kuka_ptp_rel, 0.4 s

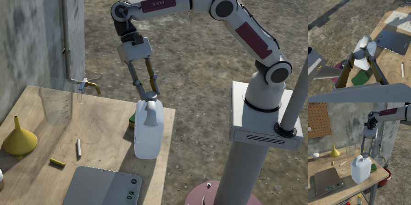R joints -19 40 63 -139 -96 -116, 475 343 215, -47 53 -71, 74 67 0, 39. Camera 386 1376 1033, 5 -77 -64, -99 -14 9

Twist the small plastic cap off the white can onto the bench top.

PTP_REL {A1 -0.62, A2 2.65, A3 -6.06, A4 -0.81, A5 -4.90, A6 -0.65}
GRIP(49.7)
